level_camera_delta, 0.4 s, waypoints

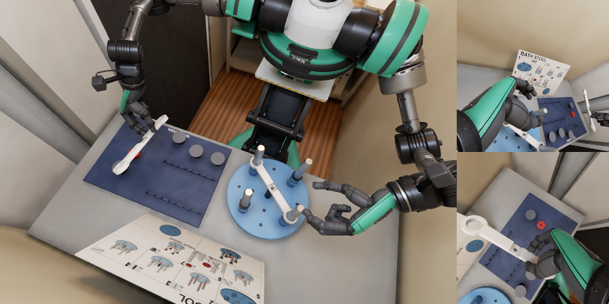R -222 580 364, 50 74 -45, -79 60 12, 19, tips 16 30 124, 24 64 125, 6 64 125, -10 43 56, -22 42 50. L 191 467 125, -76 44 47, 36 -31 88, 45, tips 15 -17 124, 24 -76 125, 6 -76 125, -10 -40 66, -22 -39 59. Base. Camera 804, 2 89 45, 100 -2 0

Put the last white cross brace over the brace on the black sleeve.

R637461440463492464486t501515495i499491497m499493497r500499500l501499501 L461470496548485493499t500500500i500500499m500499500r500500501l500500500 B500500500
